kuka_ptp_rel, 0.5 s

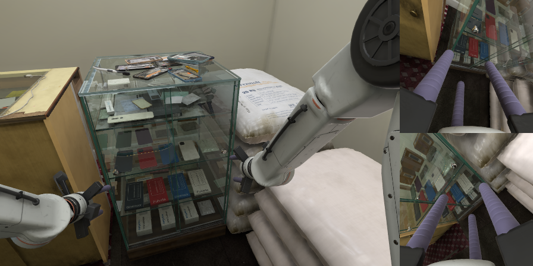R joints 150 8 -8 123 -13 28 -9, 674 -335 681, 77 -7 -63, -7 -100 3, 72. L joints 144 14 14 121 -1 30 8, 682 145 668, 76 -21 -62, 22 -80 55, 72. Torso joints 411. Camera 141 -26 1193, 82 -25 -52, -29 -96 0

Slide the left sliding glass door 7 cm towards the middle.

R: PTP_REL {A1 -13.36, A2 -1.03, A3 0.86, A4 -4.70, A5 -6.28, A6 28.68, A7 -6.35}
R: GRIP(61.2)
L: PTP_REL {A1 -13.50, A2 -0.51, A3 4.36, A4 -3.91, A5 -13.23, A6 29.86, A7 0.01}
L: GRIP(61.2)
